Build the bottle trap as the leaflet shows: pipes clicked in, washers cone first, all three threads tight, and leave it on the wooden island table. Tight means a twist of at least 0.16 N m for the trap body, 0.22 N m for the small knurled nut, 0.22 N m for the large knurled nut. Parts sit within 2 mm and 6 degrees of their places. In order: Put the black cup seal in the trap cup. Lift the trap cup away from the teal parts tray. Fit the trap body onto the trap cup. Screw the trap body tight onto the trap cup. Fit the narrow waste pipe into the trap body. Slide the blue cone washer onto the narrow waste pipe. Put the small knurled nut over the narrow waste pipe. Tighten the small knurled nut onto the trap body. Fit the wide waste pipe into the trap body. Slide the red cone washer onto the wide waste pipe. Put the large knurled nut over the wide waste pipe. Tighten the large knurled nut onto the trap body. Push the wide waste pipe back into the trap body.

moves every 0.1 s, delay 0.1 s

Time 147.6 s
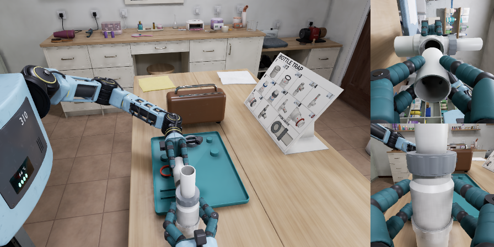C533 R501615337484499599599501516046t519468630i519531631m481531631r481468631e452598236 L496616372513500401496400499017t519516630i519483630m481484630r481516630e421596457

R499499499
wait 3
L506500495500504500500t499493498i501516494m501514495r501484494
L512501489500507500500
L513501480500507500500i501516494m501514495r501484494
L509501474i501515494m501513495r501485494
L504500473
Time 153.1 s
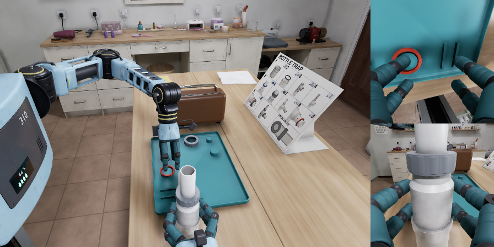C533 R502615337484499599599501516046t519468630i519531631m481531631r481468631e452597236 L487630395501596471520471406054t519535631i519465631m481465631r481535631e429571461

L491509512523497502500e518495489
L492508510521497502500e518495489
L494505507515498501500e514496491
Le508499494
hold
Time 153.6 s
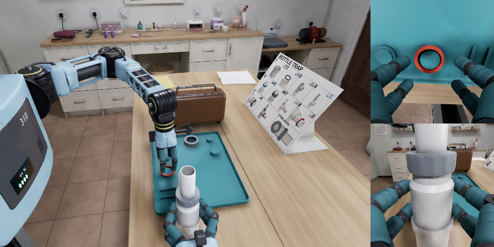C533 R502615337484499599599501516046t519468630i519531631m481531631r481468631e452598236 L484633400499600499524499403054t519535631i519465631m481465631r481535631e435568457

hold
hold
L499500500
hold
L499506500
L500519502
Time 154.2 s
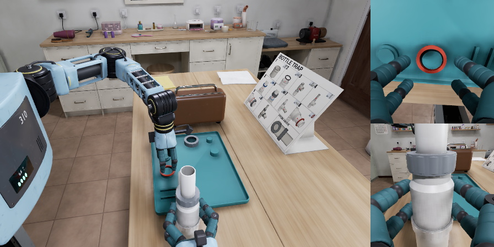C533 R502615337484499599599501516046t519468630i519531631m481531631r481468631e452597236 L484633400499600500524500403054t519535631i519465631m481465631r481535631e435568457

Rt500522495 L500527502
L500529502
L499522501
L499513500
hold
